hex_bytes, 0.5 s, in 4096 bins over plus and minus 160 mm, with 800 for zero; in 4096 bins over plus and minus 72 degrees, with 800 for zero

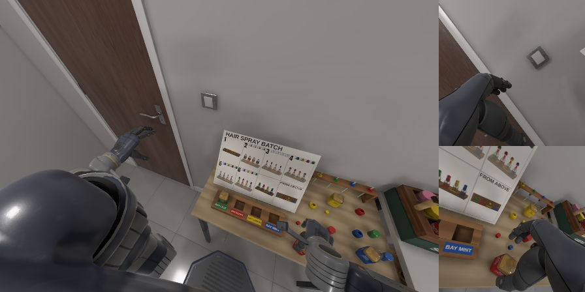R 293 604 109, 2 100 0, 68 -1 73, 71, tips 15 4 125, 24 90 126, 6 90 126, -10 40 66, -21 39 59. L -287 439 404, 27 71 66, -27 71 -65, 96, tips 15 12 123, 21 -106 124, 4 -106 125, -13 -107 122, -28 -104 102. Base. Camera 731, 0 74 67, 100 0 0

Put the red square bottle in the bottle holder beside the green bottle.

66185489C8118198224378008008008008008008008008008008008008008008008057FE800800800800000800800800800800800800800800800800800800800800800800800
